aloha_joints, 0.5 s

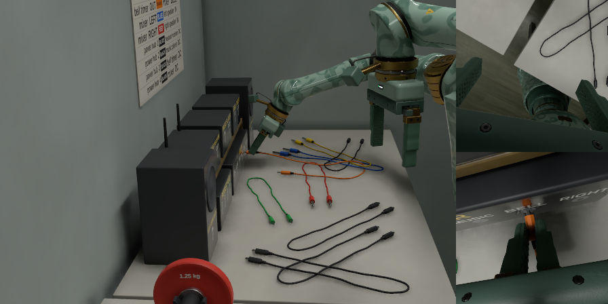R joints 78 91 -81 84 96 -50 31, 498 -655 49, 50 -18 -84, -34 -94 0, 10. L joints 147 43 -111 102 161 -115 93, 470 214 302, 0 0 -100, 0 -100 0, 110. Torso joints 231. Base. Camera 934 1148 622, -19 -94 -30, -98 21 -4
[2.563, 0.745, -1.934, 1.781, 2.813, -2.015, 1.623, 1.00, 1.365, 1.591, -1.422, 1.469, 1.671, -0.868, 0.538, 0.09, 0.231, 0.000, 0.000, 0.000]

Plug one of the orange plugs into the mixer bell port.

[2.560, 0.741, -1.934, 1.776, 2.813, -2.015, 1.622, 1.00, 1.369, 1.550, -1.412, 1.410, 1.686, -0.877, 0.511, 0.00, 0.231, 0.000, 0.000, 0.000]
